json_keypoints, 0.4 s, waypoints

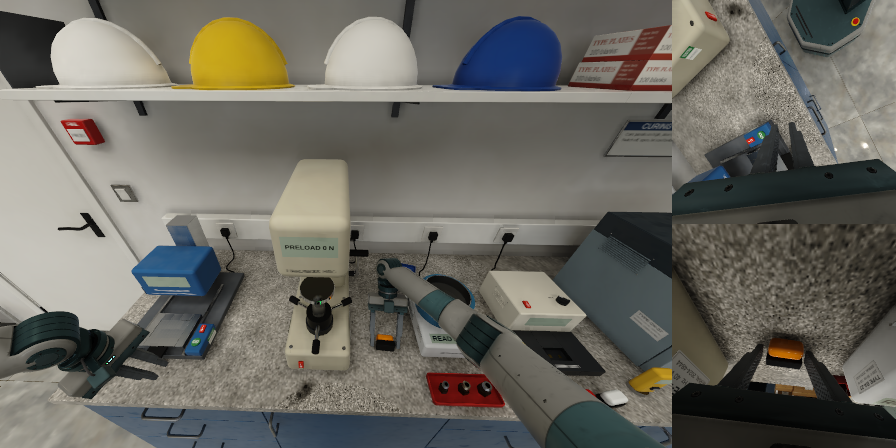R 558 -154 881, -55 4 -84, -6 -100 0, 76. L 391 463 1041, 24 -10 -96, -90 36 -26, 19. Camera 144 5 1659, 83 2 -56, 3 -100 0
{"right": {"points": [623.8, -157.9, 981.8, 561.3, -105.7, 881.5, 555.1, -201.6, 881.4]}, "left": {"points": [361.5, 474.7, 1156.8, 373.1, 469.6, 1035.9, 407.9, 455.6, 1046.1]}}

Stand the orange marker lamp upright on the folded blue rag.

{"right": {"points": [628.3, -158.7, 980.4, 561.9, -106.0, 882.8, 555.3, -201.9, 882.8]}, "left": {"points": [361.2, 475.3, 1156.5, 372.9, 470.0, 1035.6, 407.6, 456.0, 1045.8]}}
